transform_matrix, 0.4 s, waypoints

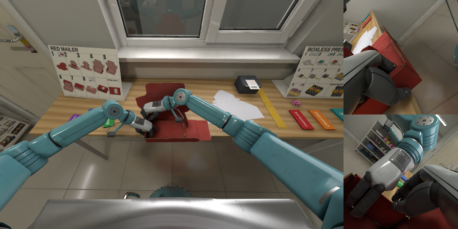R 482 120 822, 1 37 -93, 2 93 37, 0, tips 15 41 124, 21 53 126, 4 53 125. L 422 128 762, 0 1 -100, -1 100 1, 7, tips 16 -38 123, 21 -59 125, 4 -62 124. Base. Head 0 54. Camera 158 0 1309, 58 0 -81, 0 -100 0
right matrix: -1.000 0.019 0.005 0.482 0.020 0.929 0.370 0.120 0.002 0.370 -0.929 0.822; gripper: 0.000; thumb: 0.015 0.041 0.124; index: 0.021 0.053 0.126; middle: 0.004 0.053 0.125
left matrix: -1.000 -0.008 0.005 0.422 -0.008 1.000 0.011 0.128 -0.005 0.011 -1.000 0.762; gripper: 0.007; thumb: 0.016 -0.038 0.123; index: 0.021 -0.059 0.125; middle: 0.004 -0.062 0.124
base: 0.000 0.000 0.000
head: -0.002 0.948

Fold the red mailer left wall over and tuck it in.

right matrix: -1.000 0.020 0.005 0.481 0.021 0.929 0.371 0.118 0.003 0.371 -0.929 0.810; thumb: 0.018 0.063 0.115; index: 0.020 0.037 0.119; middle: 0.004 0.045 0.122
left matrix: -1.000 -0.008 0.005 0.422 -0.008 1.000 0.011 0.128 -0.005 0.011 -1.000 0.761; gripper: 0.000; thumb: 0.015 -0.042 0.122; index: 0.021 -0.055 0.124; middle: 0.004 -0.061 0.124
